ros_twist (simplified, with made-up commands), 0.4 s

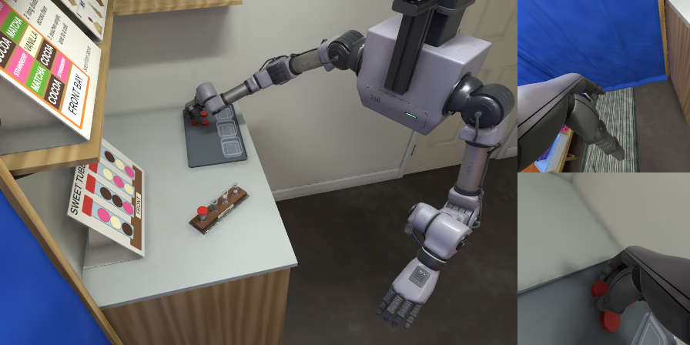R 275 -829 19, 0 0 -100, 0 -100 0, 30, tips 15 22 125, 22 67 126, 5 67 126, -11 40 66, -27 38 59. L 457 312 154, 0 0 -100, -100 0 0, 96, tips 15 12 123, 26 -105 124, 5 -106 125, -16 -106 122, -40 -102 103. Base. Camera 1023 394 1040, -50 -52 -70, -72 69 0

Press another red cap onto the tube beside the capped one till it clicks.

right_twist: {linear: {x: 0.000, y: -0.003, z: 0.029}, angular: {x: 0.00, y: 0.00, z: 0.00}}
right_gripper: {position: 0.012}
right_thumb: {thumb_x: 0.006, thumb_y: 0.069, thumb_z: -0.023}
right_index: {index_x: -0.002, index_y: -0.032, index_z: -0.008}
right_middle: {middle_x: 0.000, middle_y: -0.023, middle_z: -0.011}
right_ring: {ring_x: 0.000, ring_y: 0.000, ring_z: -0.008}
right_little: {little_x: 0.001, little_y: 0.000, little_z: -0.007}
left_twist: {linear: {x: 0.000, y: 0.000, z: 0.000}, angular: {x: 0.00, y: 0.00, z: 0.00}}
left_gripper: {position: 0.096}
left_thumb: {thumb_x: 0.000, thumb_y: 0.000, thumb_z: 0.000}
left_index: {index_x: 0.000, index_y: 0.000, index_z: 0.000}
left_middle: {middle_x: 0.000, middle_y: 0.000, middle_z: 0.000}
left_ring: {ring_x: 0.000, ring_y: 0.000, ring_z: 0.000}
left_little: {little_x: 0.000, little_y: 0.000, little_z: 0.000}
cmd_vel: {linear: {x: 0.000, y: 0.000}, angular: {z: 0.000}}
